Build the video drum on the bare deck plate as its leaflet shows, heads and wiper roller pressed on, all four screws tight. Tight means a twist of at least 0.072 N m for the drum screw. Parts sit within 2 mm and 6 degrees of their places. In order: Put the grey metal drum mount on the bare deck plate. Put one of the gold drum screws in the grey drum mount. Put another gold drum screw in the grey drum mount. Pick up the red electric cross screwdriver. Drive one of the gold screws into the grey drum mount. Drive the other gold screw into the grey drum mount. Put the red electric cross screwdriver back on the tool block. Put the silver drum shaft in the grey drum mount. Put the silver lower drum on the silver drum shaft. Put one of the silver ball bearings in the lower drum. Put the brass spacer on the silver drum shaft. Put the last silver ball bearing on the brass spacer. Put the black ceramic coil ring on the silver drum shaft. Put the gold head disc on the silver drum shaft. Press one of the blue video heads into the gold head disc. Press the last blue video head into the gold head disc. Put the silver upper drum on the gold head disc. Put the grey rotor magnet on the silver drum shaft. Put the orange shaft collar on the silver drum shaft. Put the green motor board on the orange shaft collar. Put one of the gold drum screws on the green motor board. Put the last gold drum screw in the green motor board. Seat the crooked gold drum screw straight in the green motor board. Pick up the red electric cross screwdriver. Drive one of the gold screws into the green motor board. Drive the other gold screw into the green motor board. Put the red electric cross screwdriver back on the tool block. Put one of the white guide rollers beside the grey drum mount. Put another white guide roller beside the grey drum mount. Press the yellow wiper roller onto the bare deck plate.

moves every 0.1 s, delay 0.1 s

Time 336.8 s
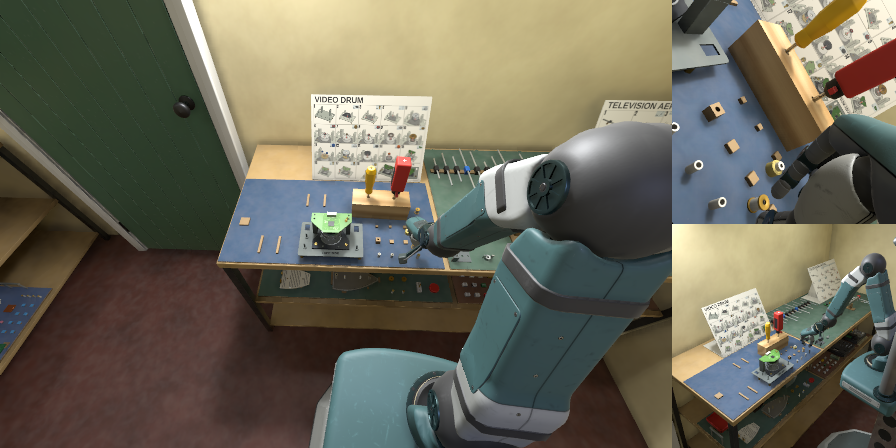C552 R564665360520598504489498599006t515532624i516562625m506543574e555535290 E510553

R511505497
R505502499500501499500
hold
hold
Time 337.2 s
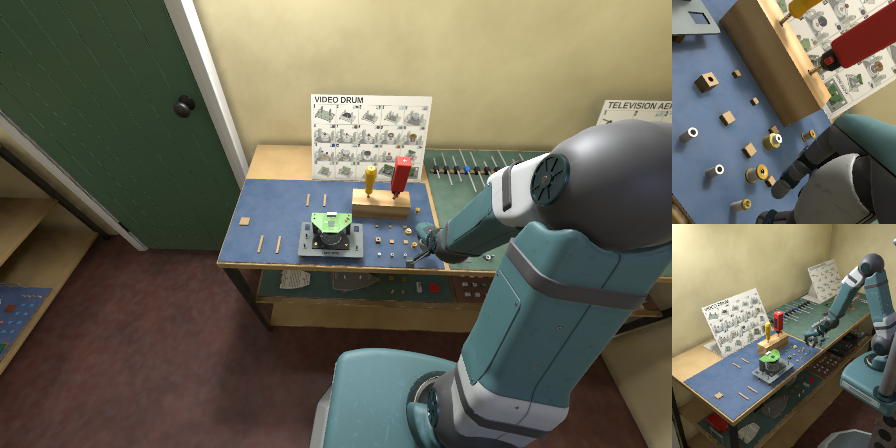C552 R568667359521598503492498600006t515532624i516562625m506543574e556535291 E510553

R499504500500500500500
R496508500500499500500
R495509500500498500500
R496509500
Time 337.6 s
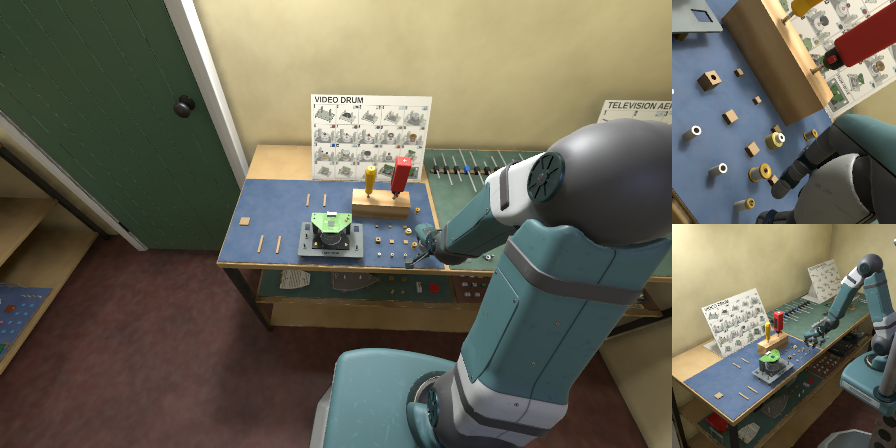C552 R567669359521598503491498600006t515532624i516562625m506543574e556536294 E510553

R498509500
R499509500
R499507500
R500505500
